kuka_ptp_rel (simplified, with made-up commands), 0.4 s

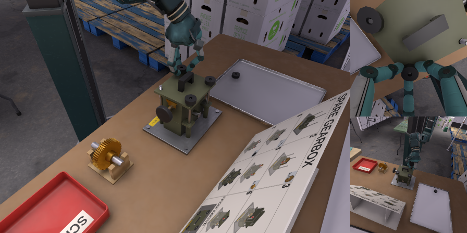R joints 66 -1 110 28 -81 136, 265 -287 161, 0 0 -100, -95 32 0, 23, tips 0 -19 151, 19 11 152, -17 10 151. Torso joints 805. Base. Camera 120 -893 571, 14 69 -70, 98 -19 1

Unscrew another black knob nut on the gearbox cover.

PTP_REL {A1 2.61, A2 7.05, A3 -8.62, A4 11.33, A5 -21.47, A6 -31.22}
GRIP(27.9)
SET_thumb({thumb_x 0.0, thumb_y 8.7, thumb_z -7.5})
SET_index({index_x -9.0, index_y -5.0, index_z -13.2})
SET_middle({middle_x 9.2, middle_y -5.1, middle_z -13.1})
